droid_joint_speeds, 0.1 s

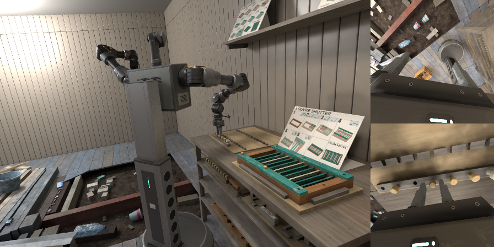R joints 80 28 -115 103 -63 -15 23, 451 -209 57, 0 0 -100, -64 -77 0, 32. L joints 2 129 7 122 -73 37 130, 336 493 467, 0 0 -100, 0 -100 0, 110. Torso joints 883. Base. Camera -1005 -881 560, 80 54 -24, 54 -84 -11

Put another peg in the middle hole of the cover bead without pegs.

[-0.01, 0.00, 0.00, -0.01, 0.01, 0.01, -0.02, 1.00, -0.01, 0.00, 0.01, 0.00, 0.00, 0.00, 0.01, 0.00, 0.000, 0.000, 0.000, 0.00]
